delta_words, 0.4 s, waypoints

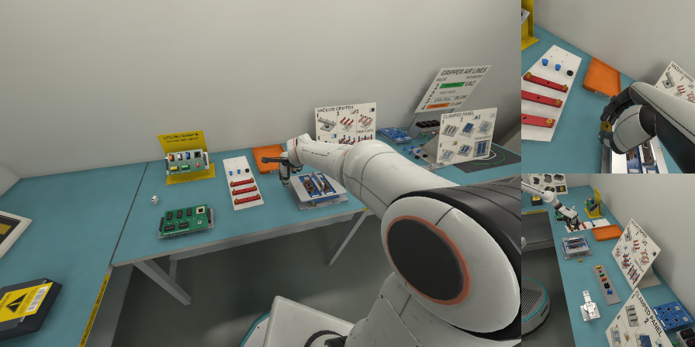R 110 561 574, -1 100 0, 6 0 100, 20, tips 21 46 176, 34 86 177, 9 88 178, -14 61 80, -31 60 72. Base. Head 18 42. Camera 667, 0 67 74, 100 0 0

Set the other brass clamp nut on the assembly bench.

R left 30 down 47 away 1 cw 13 close 14t501520494i498491497m499489495r500500500l501500500 B500500500
